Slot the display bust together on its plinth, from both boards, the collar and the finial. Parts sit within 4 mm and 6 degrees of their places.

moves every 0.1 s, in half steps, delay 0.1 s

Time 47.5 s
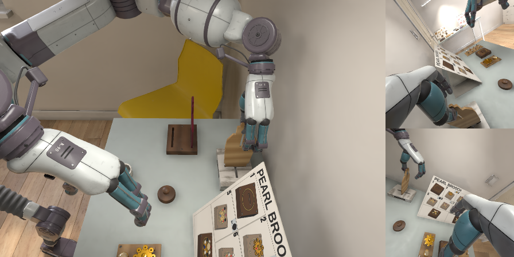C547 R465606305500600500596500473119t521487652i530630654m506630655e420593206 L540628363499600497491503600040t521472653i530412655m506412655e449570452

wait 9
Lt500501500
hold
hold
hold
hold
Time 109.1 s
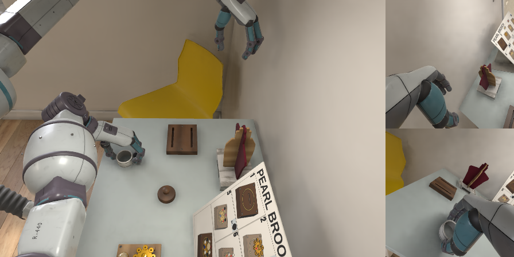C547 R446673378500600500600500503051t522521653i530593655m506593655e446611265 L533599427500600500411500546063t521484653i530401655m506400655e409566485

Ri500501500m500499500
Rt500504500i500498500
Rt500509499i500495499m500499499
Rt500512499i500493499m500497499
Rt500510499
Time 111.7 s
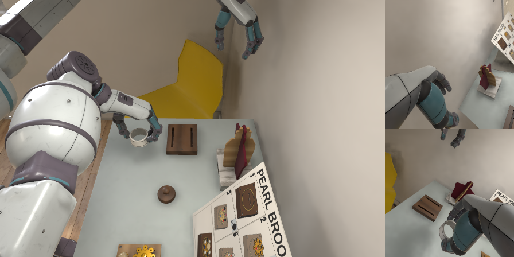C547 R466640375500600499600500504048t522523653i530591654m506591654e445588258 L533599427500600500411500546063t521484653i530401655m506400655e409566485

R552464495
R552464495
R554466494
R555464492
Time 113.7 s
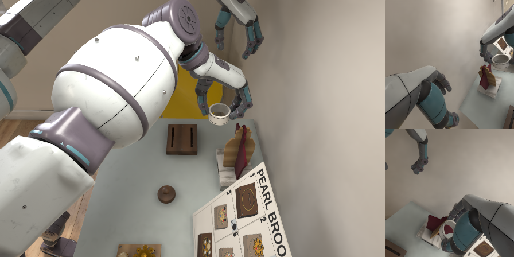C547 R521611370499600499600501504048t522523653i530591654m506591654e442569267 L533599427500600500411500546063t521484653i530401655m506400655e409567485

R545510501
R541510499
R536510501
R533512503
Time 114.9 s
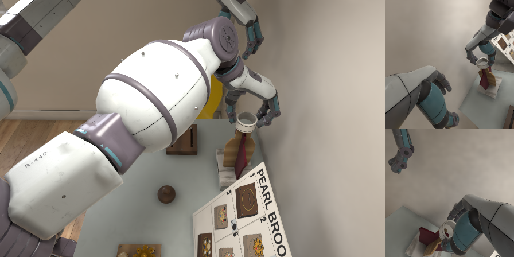C547 R539617371500600500600500504048t522523653i530591654m506591654e445575276 L533599427500600500411500546063t521484653i530401655m506400655e409567485

hold
R502502501
R503504499
R503506499
R500508500
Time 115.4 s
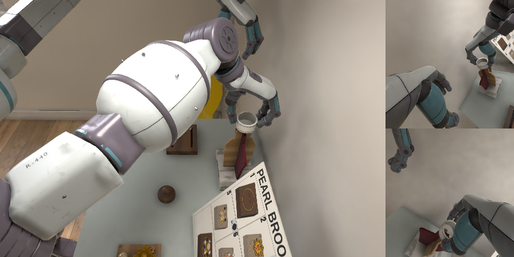C547 R539618371500600500600500504048t522523653i530591654m506591654e445575276 L533599427500600500411500546063t521484653i530401655m506400655e409567485

R500510500
R500512500
R500512500
R500512500
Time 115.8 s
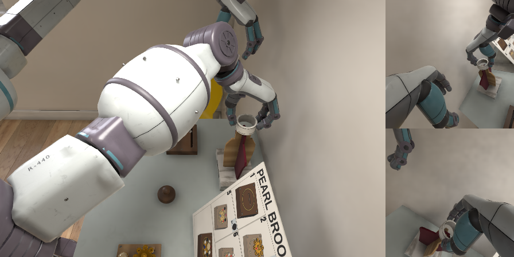C547 R539620371500600500600500504048t522523653i530591654m506591654e445577276 L533599427500600500411500546063t521484653i530401655m506400655e409567485

R500512500
R500512500
R499510502
R500508500
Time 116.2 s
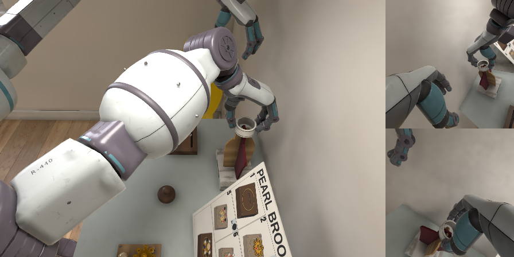C547 R539623371500600500600500503048t522523653i530591654m506591654e445578276 L533599427500600500411500546063t521484653i530401655m506400655e409567485

R500510500
R500512500
R500512500
R500512500
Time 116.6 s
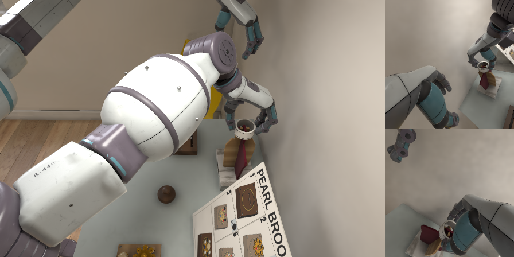C547 R539625371500600500600500504048t522523653i530591654m506591654e445579275 L533599427500600500411500546063t521484653i530401655m506400655e409567485

R501514498
R500514500
R500512500
R500512500
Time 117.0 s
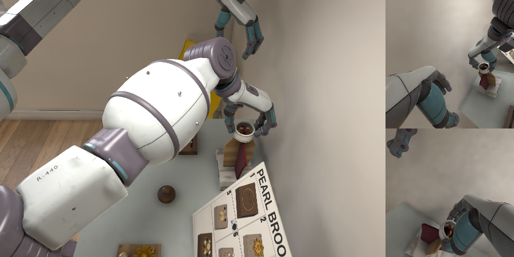C547 R539628371500600500600500504048t522523653i530591654m506591654e446580275 L533599427500600500411500546063t521484653i530401655m506400655e409567485

R500512500
R500510500
R500508500
R500506500
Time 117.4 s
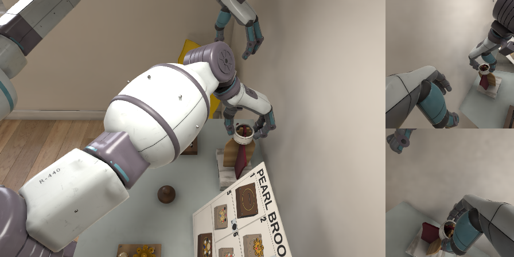C547 R539630371500600500600500504048t522523653i530591654m506591654e446581275 L533599427500600500411500546063t521484653i530401655m506400655e409567485

R500504500
R500502500
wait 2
R500502500
hold
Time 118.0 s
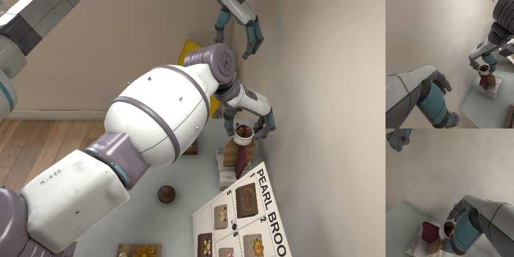C547 R539630371500600500600500504048t522523653i530591654m506591654e446582275 L533599427500600500411500546063t521484653i530401655m506400655e409567485

R500502500
R500502500
hold
hold
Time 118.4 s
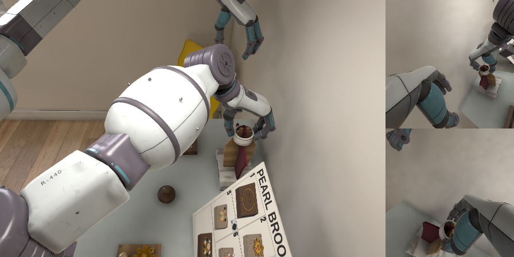C547 R539631371500600500600500503048t522523653i530591654m506591654e446582275 L533599427500600500411500546063t521484653i530401655m506400655e409567485

Rt500508499i499494499m501497500
Rt500503500i500498500m500499500
Rt500499500i500501500m500501500
hold
Rt500499500i500501500m500501500
Rt500499500i500501500m500501500
Rt500497500i500503500m500503500
Rt500494500i500507500m500507500
Rt500491500i500509500m500510500
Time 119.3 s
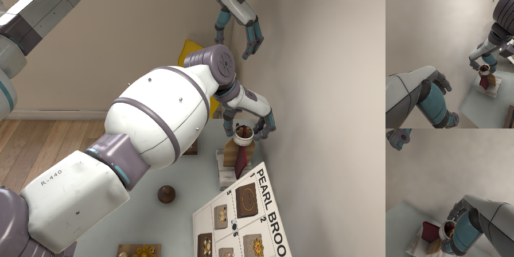C547 R539631371500600500600500504055t521520653i530595655m506595655e446582275 L533599427500600500411500546063t521484653i530401655m506400655e409567485

Rt500491500i500510500m500510500
Rm500507500
hold
hold
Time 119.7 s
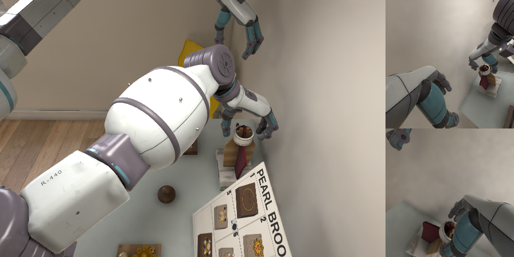C547 R539631371500600500600500504076t521510653i530606655m506607655e446582275 L533599427500600500411500546063t521484653i530401655m506400655e409567485

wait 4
R500498500
R500496500
R500492500
R498488499
R498480499
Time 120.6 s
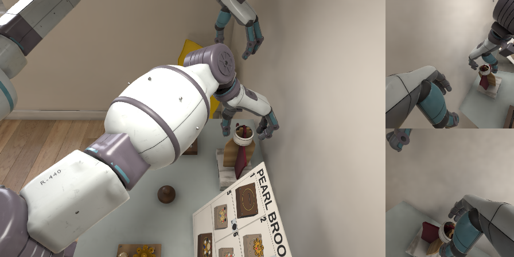C547 R539630371500600500600500504076t521510653i530606655m506607655e446581275 L533599427500600500411500546063t521484653i530401655m506400655e409567485

R500474500
R502470501
R500468500
R500466500
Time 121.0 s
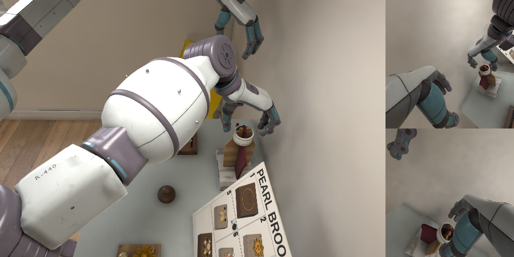C547 R539624371500600500600500504076t521510653i530606655m506607655e445578275 L533599427500600500411500546063t521484653i530401655m506400655e409567485

R500468500
R499470502
R500474500
R500478500
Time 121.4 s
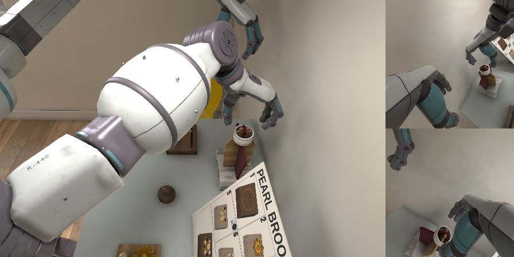C547 R539618371500600500600500504076t521510653i530606655m506607655e445576276 L533599427500600500411500546063t521484653i530401655m506400655e409567485

R500482500
hold
hold
hold
